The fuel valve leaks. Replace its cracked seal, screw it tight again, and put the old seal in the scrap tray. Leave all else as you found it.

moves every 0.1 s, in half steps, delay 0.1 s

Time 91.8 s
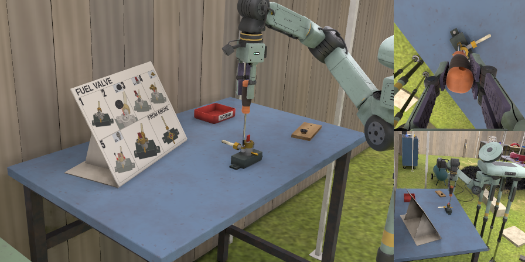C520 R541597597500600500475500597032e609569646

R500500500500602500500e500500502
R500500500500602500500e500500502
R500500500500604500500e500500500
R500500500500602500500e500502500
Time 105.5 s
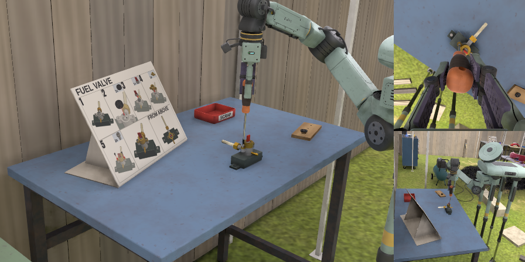C520 R541596597500600500512500599032e609569646

R502500500500602500500e500500500
R500498500500600500500e498502500
R500498498500596500500e500498498
R500502498500570500500e496506501
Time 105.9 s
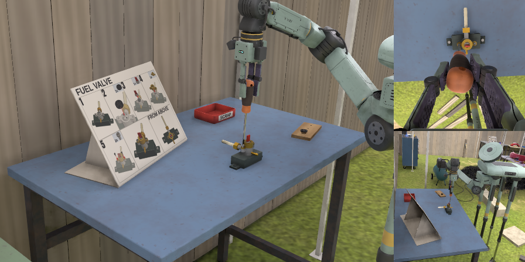C520 R541596597500600500577500564032e609569647

R500504500500538500500
R500504500500516500500
R500504500
R500504500
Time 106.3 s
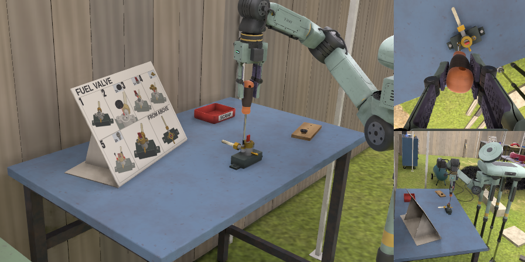C520 R541597597500600500591500541032e609570647

R500504500500498500500
R500504500500488500500
R500502500500472500500
R500502500500444500500
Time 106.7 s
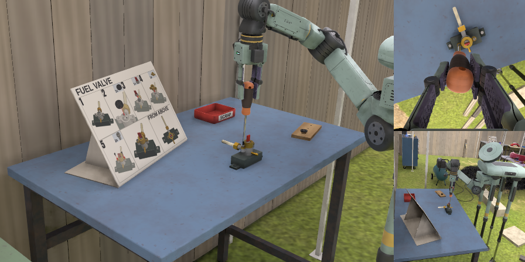C520 R541598597500600500588500547032e609570647

R500502500500416500500
R500502500500404500500
R500502500500400500500
R498502502498400498500e487522505
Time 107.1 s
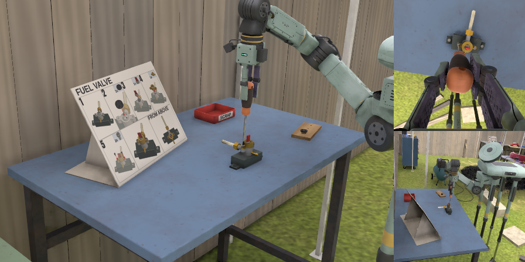C520 R541598597500600501543500590032e604576648

R498502502498400498500e497506503
R500502500500400500500e500502502
R500502498500402500500e500500500
R500502500500400500500e500500500
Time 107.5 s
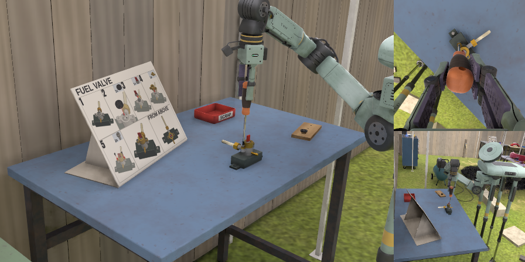C520 R541598597500600500470500595032e602579649

R500502500500398500500e500502502
R500502500500400500500e500502502
R498502500500402498500e500500500
R498502500500402498500e500500500
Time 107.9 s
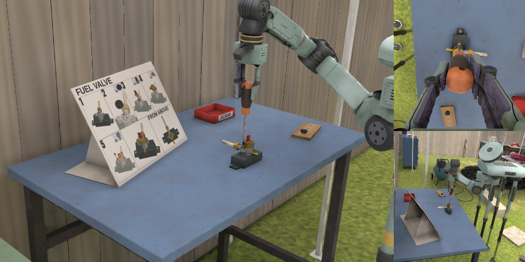C520 R541598597500600500412499548032e602579649

R500502500500400500500e502500500
R500502500500400500500e502502502
R500502500500402500500e500502502
R500502500500400500500e500500502
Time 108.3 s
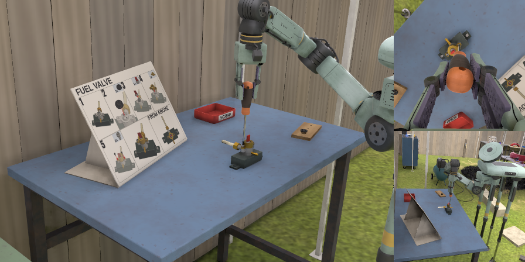C520 R541598597500600500404500474032e602579649

R500502500500402500500e500500500
R500502500500398500500e500500500
R500502500500398500500e500500500
R500502500500400500500e500500500
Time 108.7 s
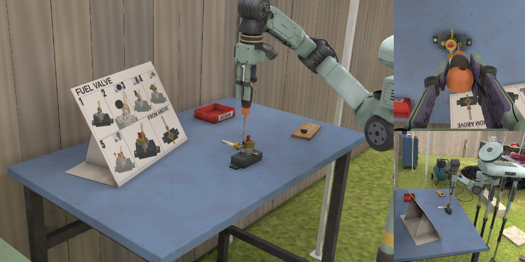C520 R541598597499600500448500415032e602579649

R500502500500402500500e500500500
R500502500500400500500e500500500
R500502500500402500500e500500500
R500502500500428500500e500500500
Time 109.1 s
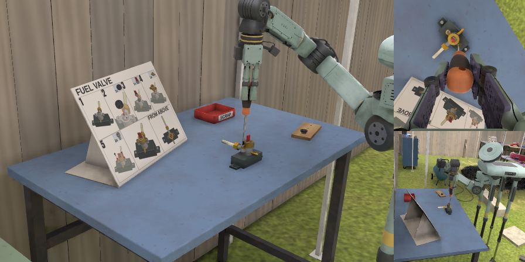C520 R541598597500600500521500402032e602579649

R500502500500454500500
R500500500500482500500e502496500
R500498500500502500500
R500494500500510500500
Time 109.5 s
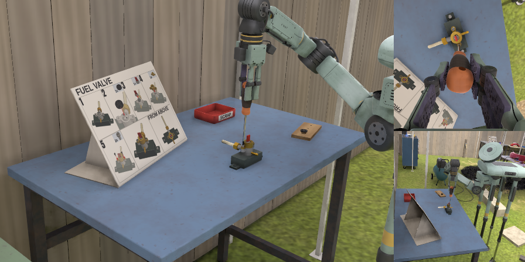C520 R541598597500600500547500412032e602579649

R500492500500508500500
R500492500
R500492500
hold
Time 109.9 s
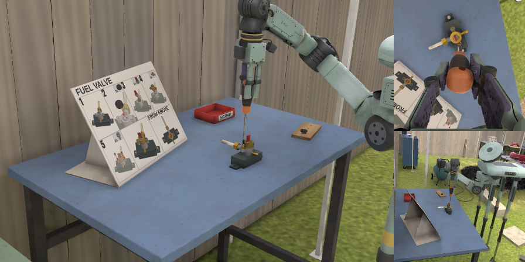C520 R541596597500600500543500410032e603577648

hold
hold
R500500500500544500500
R500500500500586500500
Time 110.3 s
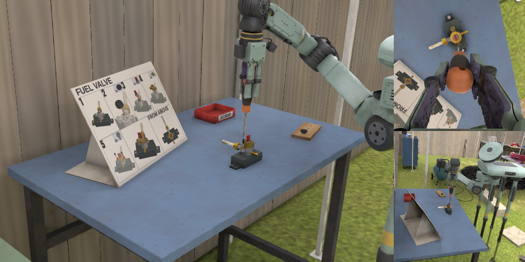C520 R541596597500600500540500408032e603577648

R500500500500602500500
R500500500500600500500e523472493
R500500500498600500500e515482495
R498498500498602500500e504496499
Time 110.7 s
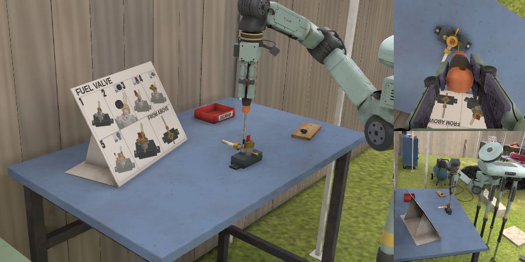C520 R541596597500600500464500407032e608570646

R500498502500600500500e502496500
R500500500500600500500e502496500
R500500500500600500500e496506501
R500500500500600500500e500502500
